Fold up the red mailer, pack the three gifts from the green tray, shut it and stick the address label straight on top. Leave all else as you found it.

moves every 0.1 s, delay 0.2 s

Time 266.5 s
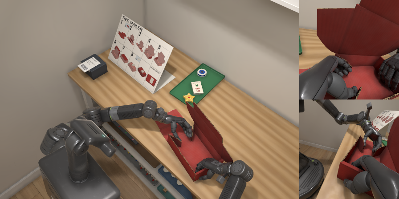C551 R562800387463592486445491583004t516538624i522557625m504557625r488555620l473575609e556779314 L548793435539557428412500453042t515481624i521425626m504425625r487424622l473422609e432789462

Lt500501500i500499499
hold
Li499499499
hold
hold
Lt500501499
hold
hold
Li501499501
Lt500502500
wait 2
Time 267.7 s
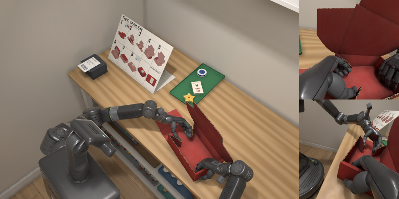C551 R562800387463592486445491583004t516538624i522557625m504557625r488555620l473575609e556779314 L548793435539557428412500453042t515482624i521425625m504425625r487424622l473422609e432789462

Lt500507501i500494500m500495500r500495500l500495500
Lt501508501i500493500
Li500493500r500496500
Lt501505500i500495499
hold
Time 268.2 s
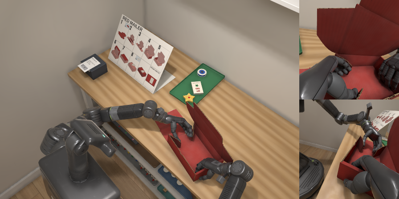C551 R562800387463592486445491583004t516538624i522557625m504557625r488555620l473575609e556779314 L548793435539557428412500453053t515488625i521419626m504420625r487419622l473417609e432789462

hold
Lt500501500i500499500
Lt500496500i500502501m500501500
Lt500490499i500505500m500502499
Lt500485498i500508500m500504499
